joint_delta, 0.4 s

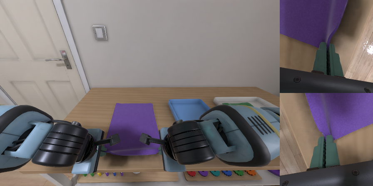R joints 128 33 -93 133 67 -87 9, 437 -86 797, 37 8 -93, 93 2 37, 2. L joints 138 44 -105 138 69 -78 8, 433 144 796, 37 -7 -93, -93 -1 -37, 3. Torso joints 261. Base. Head 0 32. Camera 247 0 1183, 85 0 -53, 0 -100 0

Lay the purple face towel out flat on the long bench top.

R485496497494524503497498 L490500490495524512492497 T503 B500500500
